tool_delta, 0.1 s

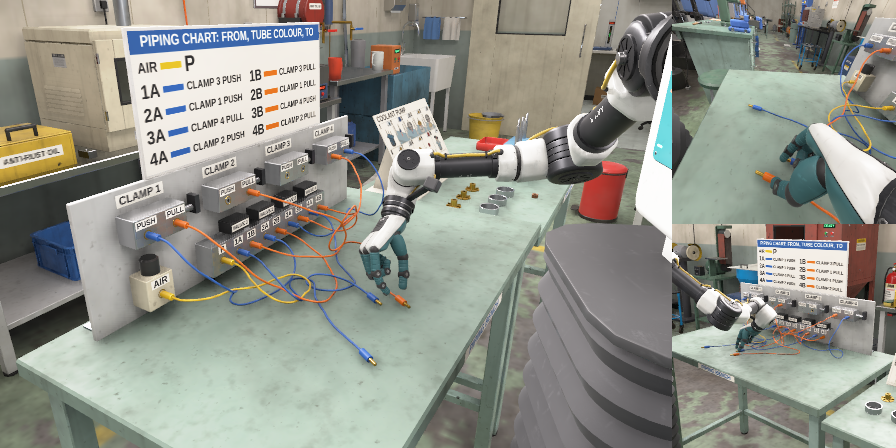R 114 492 880, 25 88 -41, -85 0 -53, 13, tips 15 27 124, 15 67 125, 7 44 73, -10 40 66, -22 39 60. Base. Camera 528, 0 38 92, 100 -1 0

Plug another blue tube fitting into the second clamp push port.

R491516489500500499499t500500500i500500500m500500500r500500500l500500500
